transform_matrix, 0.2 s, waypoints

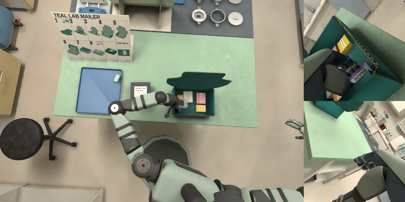R 514 -504 993, 10 14 -98, 57 80 17, 81, tips 12 -10 103, 18 88 105, 3 90 106, -11 90 102. L 439 110 881, 1 0 -100, -33 94 -1, 23, tips 13 -20 104, 18 -56 105, 3 -56 105, -11 -55 102. Base. Camera 224 238 1964, 17 5 -98, 35 -94 1
right matrix: -0.814 0.573 0.099 0.514 0.582 0.801 0.144 -0.504 0.003 0.175 -0.985 0.993; gripper: 0.081; thumb: 0.012 -0.010 0.103; index: 0.018 0.088 0.105; middle: 0.003 0.090 0.106; ring: -0.011 0.090 0.102
left matrix: -0.944 -0.329 0.009 0.439 -0.329 0.944 -0.004 0.110 -0.007 -0.006 -1.000 0.881; gripper: 0.023; thumb: 0.013 -0.020 0.104; index: 0.018 -0.056 0.105; middle: 0.003 -0.056 0.105; ring: -0.011 -0.055 0.102
base: 0.000 0.000 0.000

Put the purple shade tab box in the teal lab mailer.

right matrix: -0.811 0.576 0.103 0.514 0.585 0.800 0.134 -0.503 -0.005 0.169 -0.986 0.993; index: 0.018 0.089 0.104; middle: 0.002 0.091 0.106
left matrix: -0.944 -0.330 0.010 0.439 -0.330 0.944 -0.005 0.111 -0.008 -0.008 -1.000 0.881; gripper: 0.028; thumb: 0.013 -0.017 0.104; index: 0.018 -0.058 0.105; middle: 0.003 -0.058 0.105; ring: -0.011 -0.057 0.102
